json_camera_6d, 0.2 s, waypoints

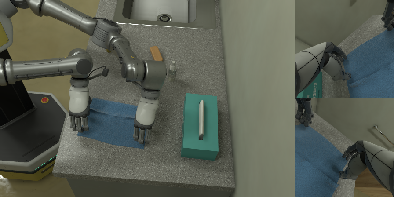R -227 81 1145, -2 59 81, -9 81 -59, 49, tips 13 18 134, 25 84 136, 7 83 135, -11 84 131. L -22 117 1123, -2 59 80, 19 -79 59, 50, tips 13 -17 135, 25 -84 135, 6 -84 136, -11 -84 132. Camera 1003, 2 -59 -81
{"right": {"position": [-0.227, 0.081, 1.145], "rotation": [0.996, 0.083, -0.037, -0.089, 0.805, -0.587], "gripper": 0.049, "thumb": [0.013, 0.018, 0.134], "index": [0.025, 0.084, 0.136], "middle": [0.007, 0.083, 0.135], "ring": [-0.011, 0.084, 0.131]}, "left": {"position": [-0.022, 0.117, 1.123], "rotation": [-0.981, -0.167, 0.097, 0.192, -0.787, 0.586], "gripper": 0.050, "thumb": [0.013, -0.017, 0.135], "index": [0.025, -0.084, 0.135], "middle": [0.006, -0.084, 0.136], "ring": [-0.011, -0.084, 0.132]}}

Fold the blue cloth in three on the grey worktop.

{"right": {"position": [-0.231, 0.094, 1.125], "rotation": [0.989, 0.133, -0.071, -0.149, 0.793, -0.590], "gripper": 0.049, "thumb": [0.013, 0.018, 0.134], "index": [0.025, 0.084, 0.136], "middle": [0.007, 0.083, 0.136], "ring": [-0.011, 0.084, 0.131]}, "left": {"position": [-0.027, 0.131, 1.103], "rotation": [-0.981, -0.164, 0.100, 0.191, -0.786, 0.588], "gripper": 0.050, "thumb": [0.013, -0.018, 0.134], "index": [0.025, -0.084, 0.135], "middle": [0.007, -0.084, 0.136], "ring": [-0.011, -0.084, 0.132]}}
